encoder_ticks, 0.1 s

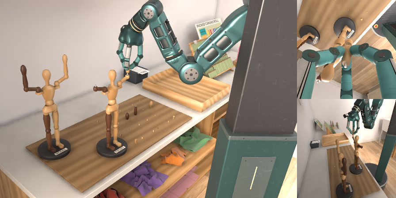R joints -82 30 120 -19 -108 -160, 169 437 366, -1 10 -99, -63 -78 -7, 10, tips 0 -12 151, 13 7 152, -11 6 152. Torso joints 803. Base. Camera -921 451 785, 88 -9 -46, -7 -100 6
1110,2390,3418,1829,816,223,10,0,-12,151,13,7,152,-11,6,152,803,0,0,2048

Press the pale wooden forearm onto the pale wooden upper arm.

1111,2385,3416,1832,822,227,0,0,2,143,-8,-4,138,10,-4,138,803,0,0,2048
